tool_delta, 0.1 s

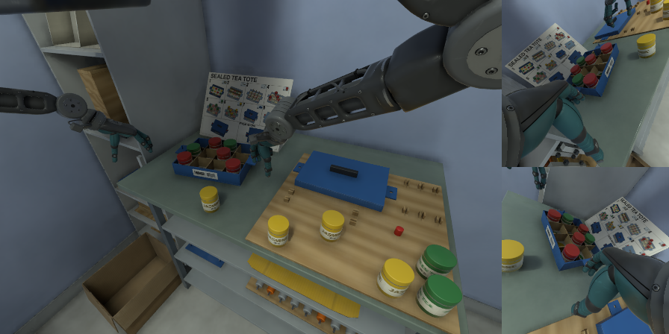R 16 414 576, 0 100 0, -37 0 93, 68, tips 15 6 125, 24 88 126, 7 88 125, -10 40 66. L -437 418 680, 0 100 0, -86 0 -50, 96, tips 15 12 123, 21 -106 124, 4 -106 125, -13 -107 122. Base. Camera 532, -3 59 81, 100 5 0

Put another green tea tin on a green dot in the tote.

R474454501500500501501t500500500i500499499m500499500r500500500 L500500500500500500500 B500500500
